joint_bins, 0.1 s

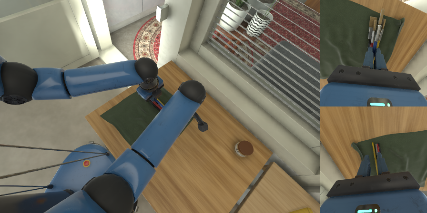R joints -13 18 73 -1 -83 -81, 563 -105 81, 13 2 -99, -99 -7 -13, 23. L joints -23 15 74 -6 -78 -62, 536 43 67, 21 2 -98, 97 7 21, 10. Torso joints 785. Base. Camera 293 -200 679, 35 27 -90, 76 -65 9

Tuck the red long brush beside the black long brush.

128 128 128 128 128 128 62 126 130 122 125 132 132 0 128 128 128 128
